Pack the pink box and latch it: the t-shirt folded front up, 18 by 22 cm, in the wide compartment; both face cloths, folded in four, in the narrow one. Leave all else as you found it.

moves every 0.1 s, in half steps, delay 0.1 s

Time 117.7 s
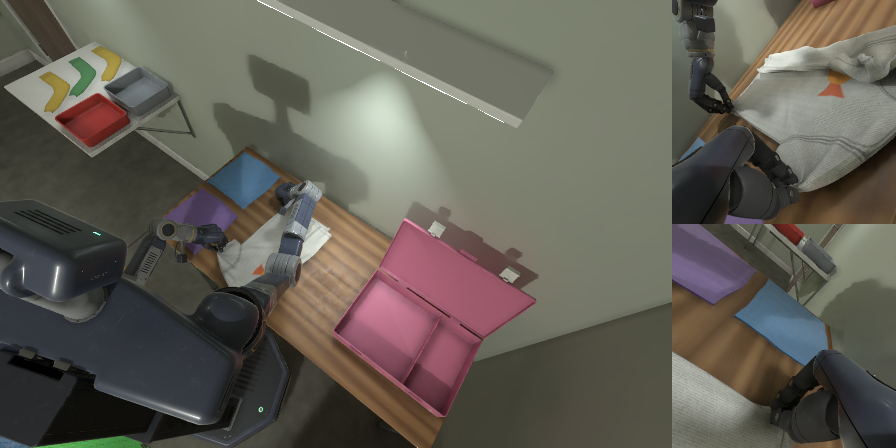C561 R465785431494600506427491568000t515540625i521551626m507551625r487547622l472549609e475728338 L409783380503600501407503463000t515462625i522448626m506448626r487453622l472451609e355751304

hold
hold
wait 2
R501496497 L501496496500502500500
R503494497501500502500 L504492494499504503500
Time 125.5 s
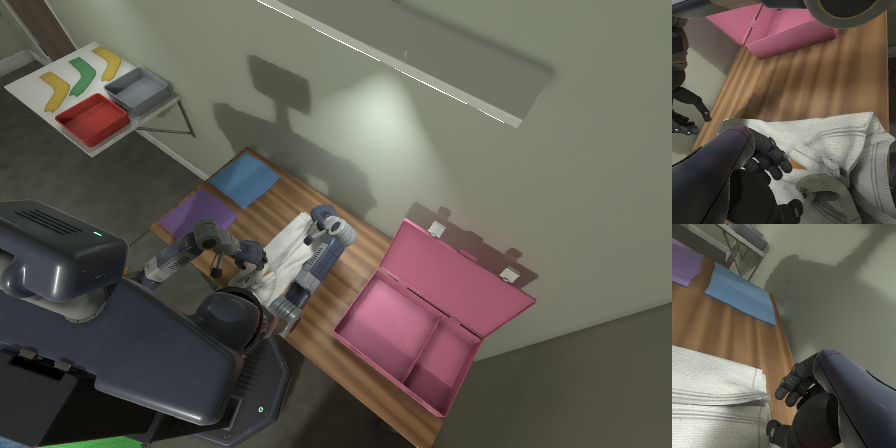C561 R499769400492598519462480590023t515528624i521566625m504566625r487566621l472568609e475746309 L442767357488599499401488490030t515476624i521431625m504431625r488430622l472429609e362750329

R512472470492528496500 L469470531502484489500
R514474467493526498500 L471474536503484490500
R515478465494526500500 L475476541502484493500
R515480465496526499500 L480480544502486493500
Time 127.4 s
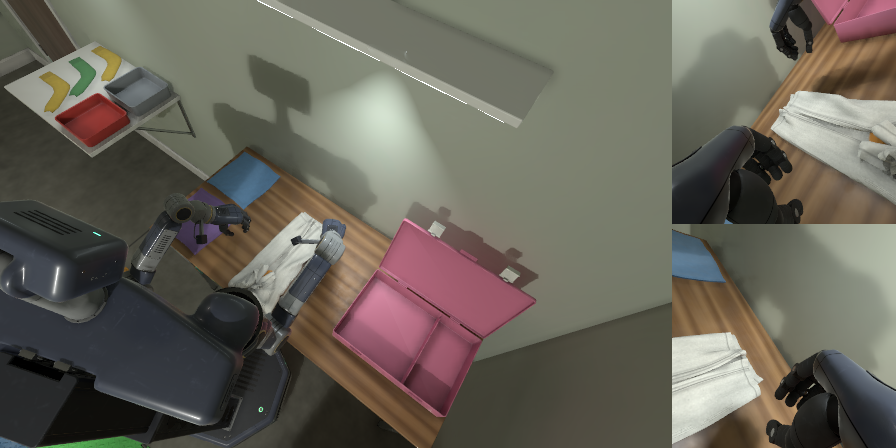C561 R507759380501600509512491599023t515528624i521566625m504566625r487566621l472568609e466750298 L431757385505600502408505461030t515476624i521431625m504431625r488430622l472429609e360750329

R491498505500496500500 L489498500500496500500 B500500494
R487498511500496500500 L487500500500496500500 B500500492
R484500514500496500500 L485500501500496500500 B500501490
R483500517500496500500 L482500502500496500500 B501501488
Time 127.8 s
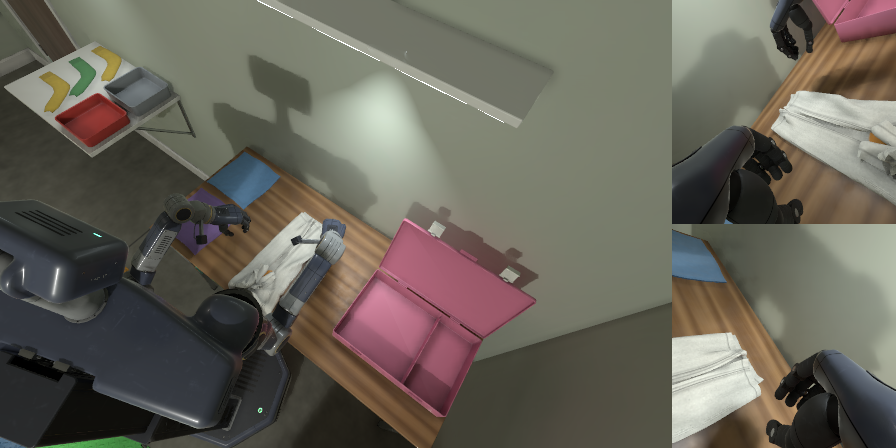C561 R507759380501600509512491599023t515528624i521566625m504566625r487566621l472568609e467750297 L431757384505600502408505460030t515476624i521431625m504431625r488430622l472429609e360751329

R479498518500494500500 L478498504500494500500 B501501485
R478498521500492500500 L476498504500494500500 B500501483
R476498522500492500500 L474500505500492500500 B500501482
R473498525502494499500 L471500502500492500500 B501500481
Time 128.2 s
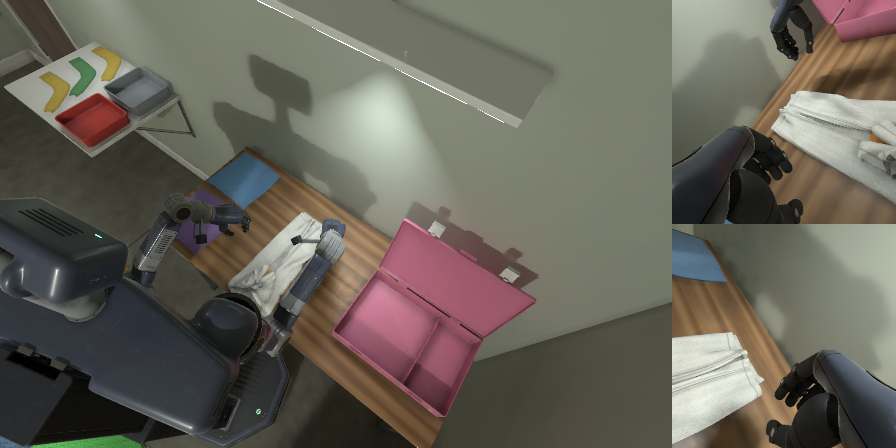C561 R507759380501600508511492599023t515528624i521566625m504566625r487566621l472568609e468750297 L431757385505600502408505461030t515476624i521431625m504431625r488430622l472429609e361751329

R472498527502492499500 L470498505500492500500 B501500480
R470500528500490500500 L470500506500492500500 B500501479
R470500528500492500500 L470500505500492500500 B500501478
R468498529500492500500 L465498504500490500500 B501501477
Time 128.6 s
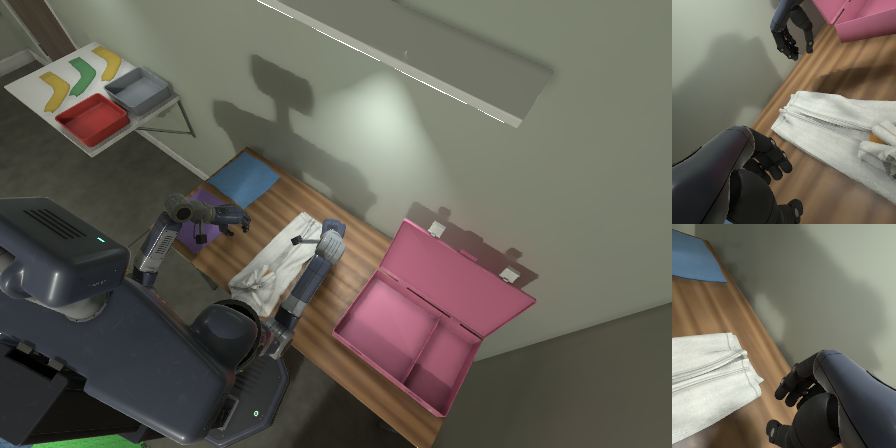C561 R507760380501600508511492599023t515528624i521566625m504566625r487566621l472568609e469749295 L431757385505600502408506461030t515476624i521431625m504431625r488430622l472429609e362751328

R469496531500490500500 L466498506500490500500 B501501476
R469498532500490500500 L469500507500490500500 B500501476
R469500531500492500500 L468500505500490500500 B500501477
R468498529502492499500 L467498503500492500500 B501501478
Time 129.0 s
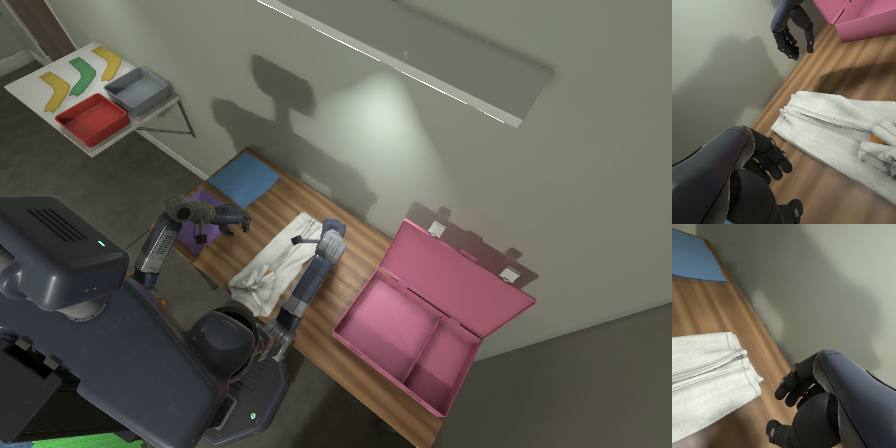C561 R508759380501600508512492599023t515528624i521566625m504566625r487566621l472568609e471748293 L431757385505600502409506460030t515476624i521431625m504431625r488430622l472429609e363752327

R468498529502490499500 L468498505500492500500 B501501478
R470500528500490500500 L470500505500492500500 B500501478
R474498527500492500500 L472500504501492502500 B500501480
R475498524500494500500 L474498503501492502500 B501501481
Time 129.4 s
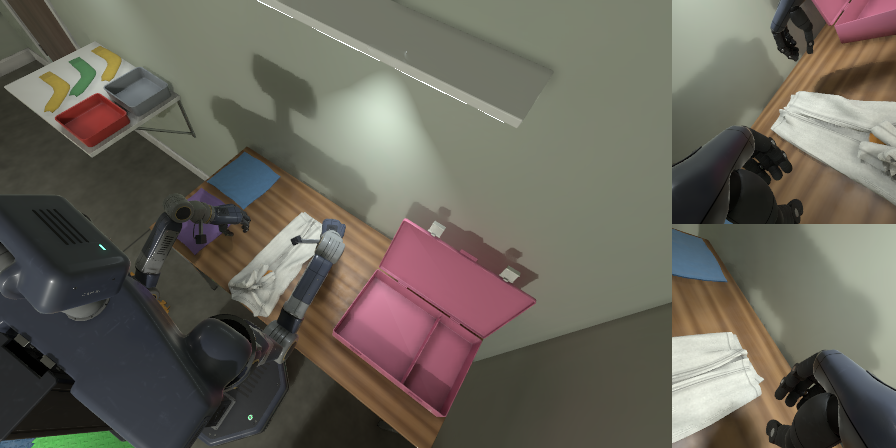C561 R507759380501600508511492599023t515528624i521566625m504566625r487566621l472568609e472747292 L431757385506600502408506460030t515476624i521431625m504431625r488430622l472429609e365752326

R476498522500494500500 L475500503500494500500 B501501483
R480498520500494500500 L478500504500494500500 B500501484
R481498518502494499500 L480500503500494500500 B500500486
R481498513502494499500 L484498502500496500500 B500500488
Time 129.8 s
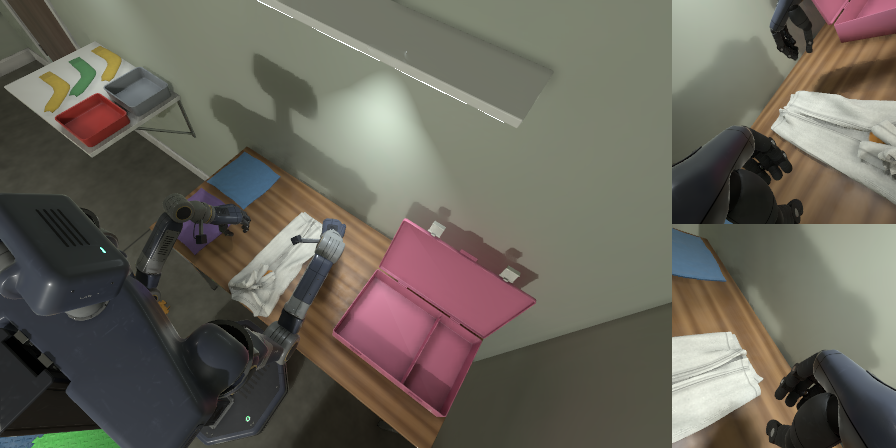C561 R508759380501600508512492599023t515528624i521566625m504566625r487566621l472568609e473747291 L431757385505600502408506460030t515476624i521431625m504431625r488430622l472429609e366751325

R487500511 L487498500500496500500 B500501491
R491500510500498500500 L490500502 B500501493
R492498507500498500500 L490500502500498500500 B501500495
R494498502 B501500497
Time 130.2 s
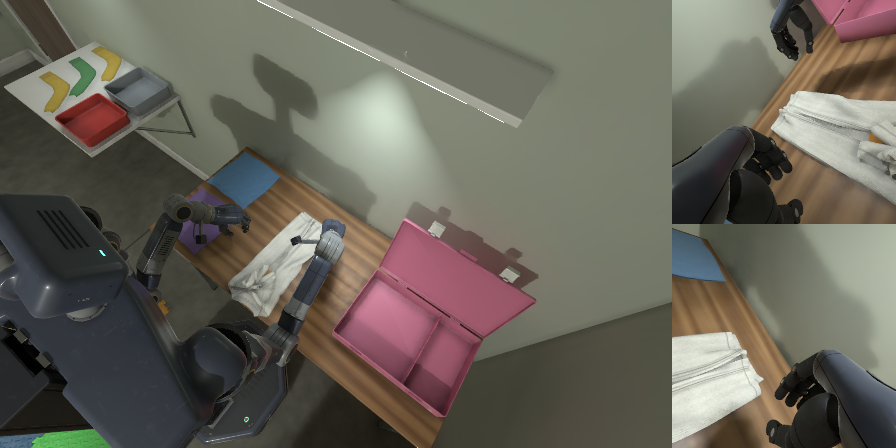C561 R507759380501600508512492599023t515528624i521566625m504566625r487566621l472568609e473746290 L431757385505600502408506461030t515476624i521431625m504431625r488430622l472429609e366751325

hold
hold
hold
R494500494t500494500i500506500m500506500r500506500l500506500 L498500494t500502500i500498500m500497500r500497500l500497500
R488502490500498500500 L497502492500502500500
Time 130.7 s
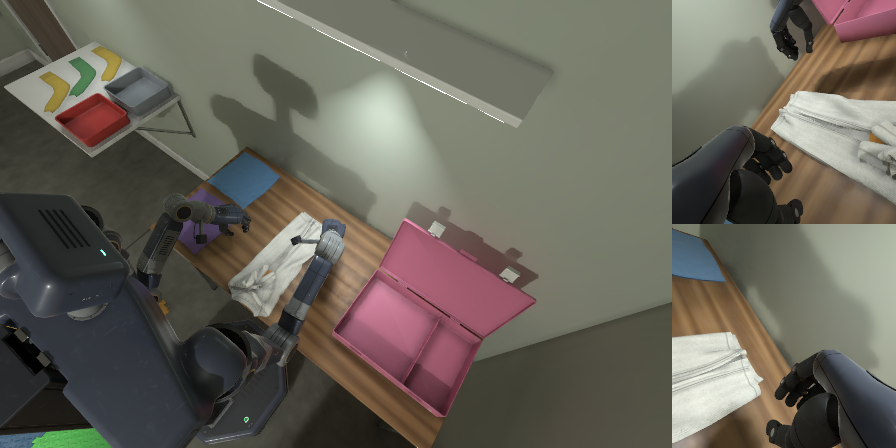C561 R507759380501600509512491599023t515528624i521566625m504566625r487566621l472568609e473746290 L431757385505600502408505461030t515476624i521431625m504431625r488430622l472429609e366751325

R479504478500496500500 L496506484r500498500
R471506466498496501500 L496508478500504500500
R458510456498494501500 L495512470500506500500
R449512448497492499500 L495516463500508500500
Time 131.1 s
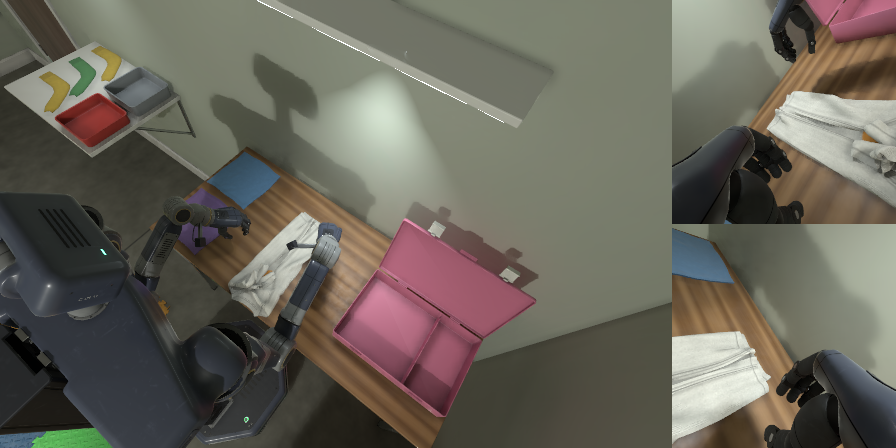C561 R503760376501600508510492599034t515522624i521572625m504572625r487572621l472574609e470748286 L430758382505600502408505462034t515478624i521429625m504428625r488428622l472426609e365751322

R443514444497492499500 L494518460500508500500
R440514441498492501500 L494516460501508502500
R440516439498492501500 L494518460501508502500
R442516440498492501500 L494518460500508500500
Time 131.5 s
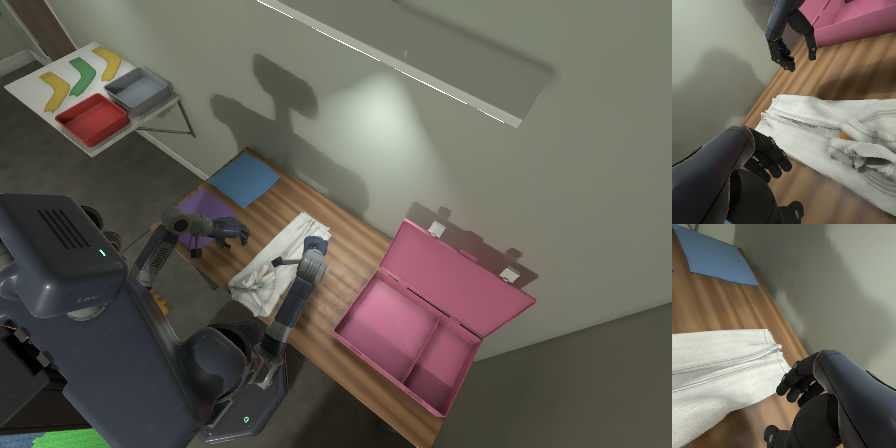C561 R491763364501600507504493600035t515522624i521572625m504572625r487572621l472574609e461751275 L429762374504600501405505468034t515478624i521429625m504428625r488428622l472426609e360749314

R440516441498492501500 L492518460500508500500
R440516441498490501500 L492518460500508500500
R441516443496490501500 L492518460500508500500
R443514442496492501500 L493518458500508500500
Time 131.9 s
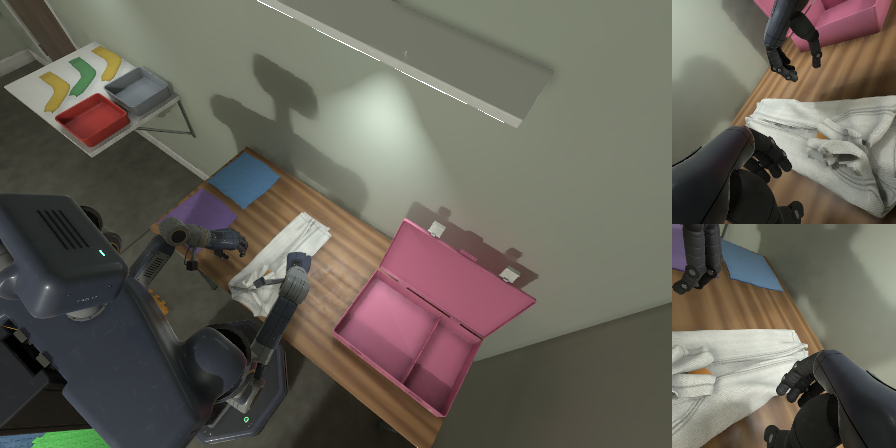C561 R478767351501600506498494600035t515522624i521572625m504572625r487572621l472574609e449751261 L428766365504600501404504474034t515478624i521429625m504428625r488428622l472426609e355745305

R442516440498492501500 L493518458498508501500
R441516438498492501500 L492518460501508502500
R443514442497492499500 L495516462501508502500
R447514447497492499500 L495516463500508500500
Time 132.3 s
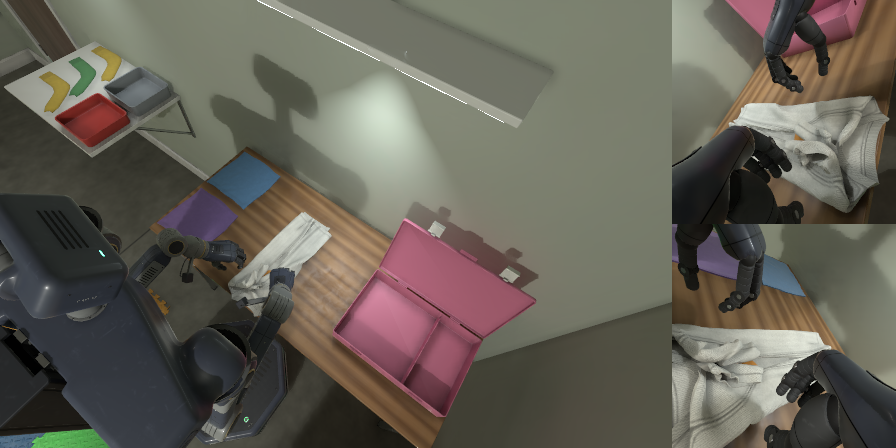C561 R466771338500600504492496600035t515522624i521572625m504572625r487572621l472574609e437746246 L426770356503600501402504480034t515478624i521429625m504428625r488428622l472426609e349741298

R456512456498494501500 L495514470500506500500
R465510464498494501500 L495510474500504500500
R476506475 L496508482500504500500
R486504486 L498504490
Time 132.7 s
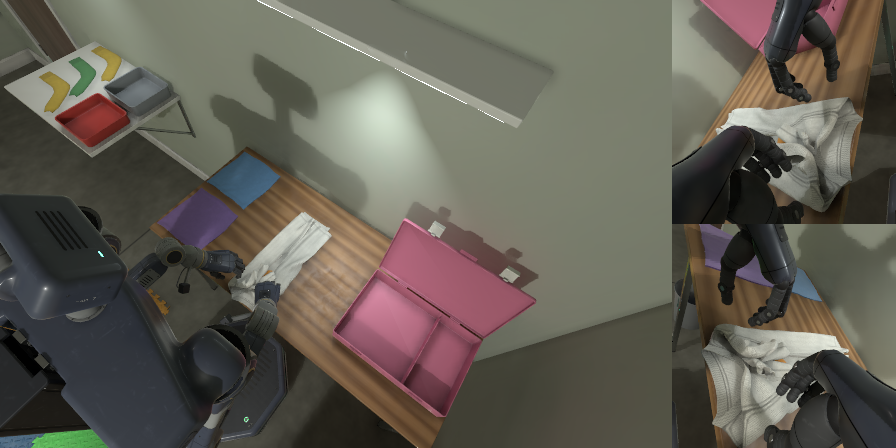C561 R456773328500600503486497599035t515522624i521572625m504572625r487572621l472574609e430738233 L425773349503600501401503484034t515478624i521429625m504428625r488428622l472426609e344736294

R494502494
hold
hold
hold
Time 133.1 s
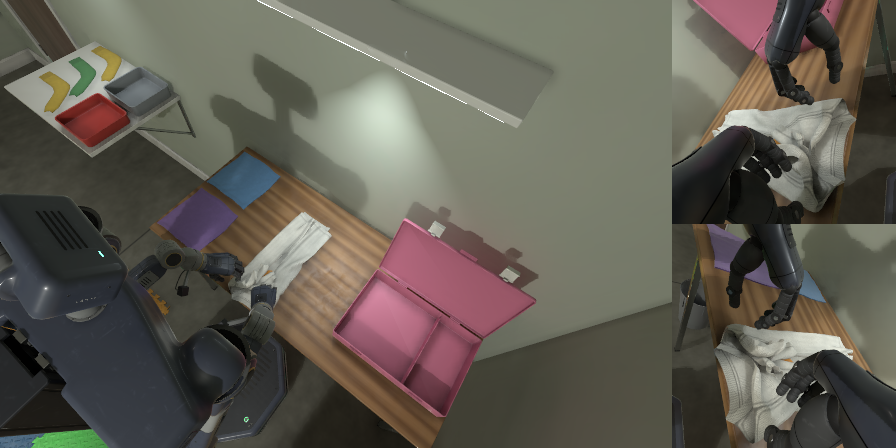C561 R454774326500600503486497599035t515522624i521572625m504572625r487572621l472574609e429736230 L425774348503600501401503485034t515478624i521429625m504428625r488428622l472426609e343736293

hold
hold
R500502500 L502502499
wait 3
R499504498 L500504500
R499510498 L498510501
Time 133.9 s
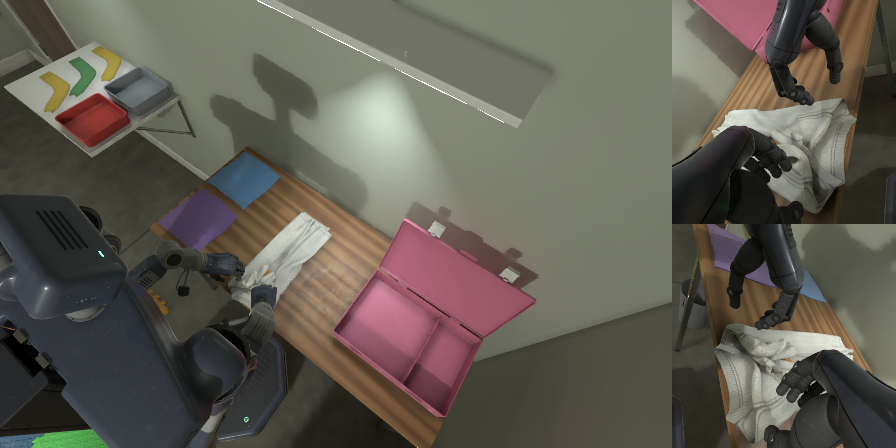C561 R454774326500600503486497599035t515522624i521572625m504572625r487572621l472574609e429736230 L425774348503600501401503485034t515478624i521429625m504428625r488428622l472426609e343736294

R500520500 L498520501
R500530500 L500530500
R499540498 L500538500
R500546500 L499544498
